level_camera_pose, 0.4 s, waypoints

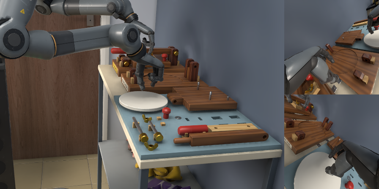R 44 359 1086, 3 99 10, 86 -8 51, 17, tips 17 23 124, 26 69 125, 6 44 75, -13 40 67. L 29 308 1393, 9 98 -16, -96 13 27, 26, tips 17 -16 124, 26 -72 125, 6 -44 75, -13 -40 67. Base. Camera 1246, 2 34 94, 100 -6 0
R511590521503599510586492551017t500500500i500500500m500500500r500500500 L507577598509598484404513527026t500500500i500500500m500500500r500500500 B500500500

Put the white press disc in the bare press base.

R510594499498598518600501503017t500501500i500499500m500499499 L505586572505598482400505500015t500495500i500503500m500500501r500499500
